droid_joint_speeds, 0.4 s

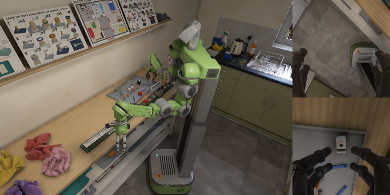R joints 73 5 52 43 137 125 -90, 225 -659 931, 0 1 -100, -90 44 0, 37, tips 18 -26 147, 18 27 147, -18 25 147, -18 -26 147. L joints 29 3 96 18 72 -162 133, 480 420 1147, 0 0 -100, 0 -100 0, 126, tips 18 74 147, 18 -74 147, -18 -74 147, -18 74 147. Torso joints 809. Base. Camera 411 1206 2068, -6 -80 -60, -100 4 5

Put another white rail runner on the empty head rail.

[0.00, 0.01, -0.04, 0.01, 0.02, -0.06, 0.03, 0.71, 0.000, 0.000, 0.000, 0.000, 0.000, 0.000, 0.000, 0.000, 0.000, 0.000, 0.000, 0.000, 0.00, 0.00, 0.00, 0.00, 0.00, 0.00, 0.00, 0.00, 0.000, 0.000, 0.000, 0.000, 0.000, 0.000, 0.000, 0.000, 0.000, 0.000, 0.000, 0.000, 0.000, 0.000, 0.000, 0.000]
